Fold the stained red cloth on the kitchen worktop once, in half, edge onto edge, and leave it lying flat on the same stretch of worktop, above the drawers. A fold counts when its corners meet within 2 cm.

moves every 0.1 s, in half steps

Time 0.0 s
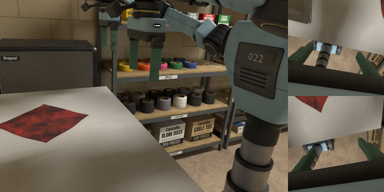C520 R466531465499600500458500591110e517494517 L499533381500600500457500590110e550492328

R500500500500500500460 L500500500500500500471
R494502490500504500460 L503502499501504503500
R486508476500512500460 L505506499500512507500
R478514462500518500460 L507512495500518512500
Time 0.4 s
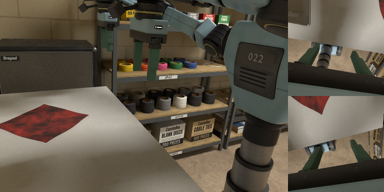C520 R464532463499600500461500592073e515493516 L500534381497600500461499592081e550492326

R473522455500524500460 L510518494498522515500
R470530448500526500464 L512524495500526516500
R466536443500526500500 L514530496500526516500
R463544440500526500500 L515536495500524516500
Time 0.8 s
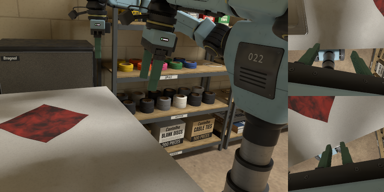C520 R458538452500600500479500598022e509491506 L502539380485599501478496598081e553494319

R461550436499526502500e465494441 L515542495500524516500
R460556433499524502500 L515546495500526516500
R460560433500524500500 L516550496500526516500
R460566433500526500500 L518552497500526516500
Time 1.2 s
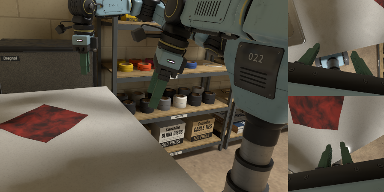C520 R448552436501600500500500600022e501491492 L506550379472596505500495600081e556500311

R462568434499526502500 L518554497500524516500
R462568437499524502500 L516554496500524516500
R463566440499526502500 L516554496500524516500
R464564442502526501500 L514552496500526516500
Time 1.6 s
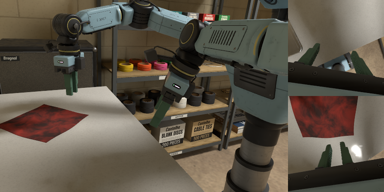C520 R440566422500600500520500598022e494498476 L510562378462592511520496598081e559507304

R468562447502526501500 L513548498499526518500
R472556452499522502500 L513542498500522516500
R476548461499518502500 L512538500500518512500
R484532475499512502500 L507526500500512507500
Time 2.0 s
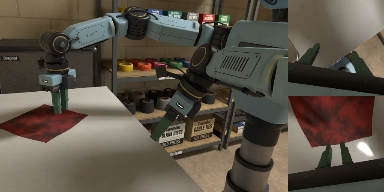C520 R435577413500600500534500594022e491507460 L512570378455588517534499594081e562514299

R493514489 L503512499
hold
hold
hold
hold
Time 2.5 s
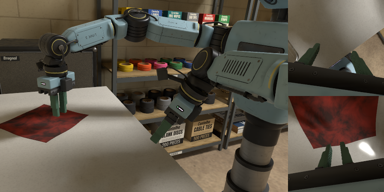C520 R434578412500600500536500593022e491508459 L512572378455587518536500593081e563515299

R502528501
R503556502e497524494
R503562502e497524489
R502548501e497524494
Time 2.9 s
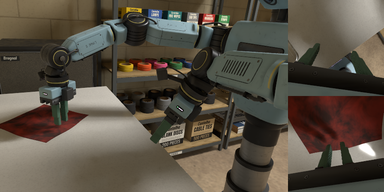C520 R435588412500600500536500593022e491512457 L512572378455587518536500593081e563515299

R502532501e498518496
R502522501
R511512493
R528510484
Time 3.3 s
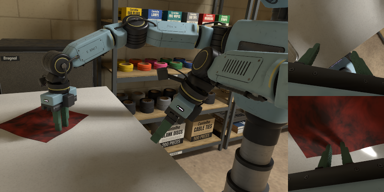C520 R436591412499600500536501593022e490514457 L513572378455587518536500593081e563515299

R546510471
R563510462
R570510459
R572510458
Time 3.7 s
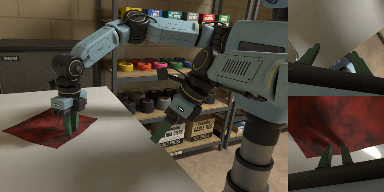C520 R445591405499600500536501593023e491509459 L512572378455587518536500593081e563515299

R572510458e500500500
R571510457e501498494
R571510457e502494485
R572510456
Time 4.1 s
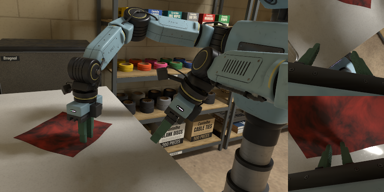C520 R461591395499600500536501593023e491507458 L512572378455587518536500593081e563515299

R572510458
R570510459
R556510467
R541508477
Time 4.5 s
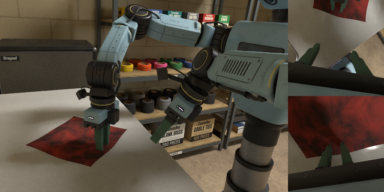C520 R473592388499600500536501593022e492505453 L512572378455587518536500593081e563515299

R522494490
R505480499 L496500500
R478474510 L480502507
R453478526500500500540 L462504515
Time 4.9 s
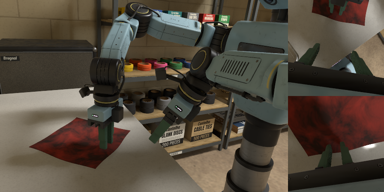C520 R475588387500600500536500593022e492504453 L511572378455587518536500593081e562515299

R430482538500500500540 L446510522
R419482541500500500540 L437512526
R412480544500500500539 L431516527
R410480548e497510510 L428518528
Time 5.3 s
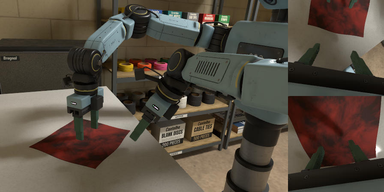C520 R459584395500600500536500593071e491505458 L498574383455587518536500593081e556517308

R410484548e498508499 L428520528
R414486545 L432518526
R427490539 L441516522
R442494529 L453514517
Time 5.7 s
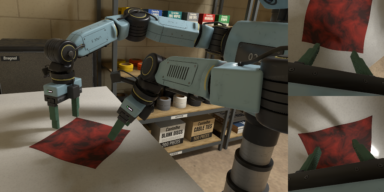C520 R441581405500600500536500593081e491508457 L483578389455588518536500593081e549520318

R467498518 L473508510
hold
hold
hold
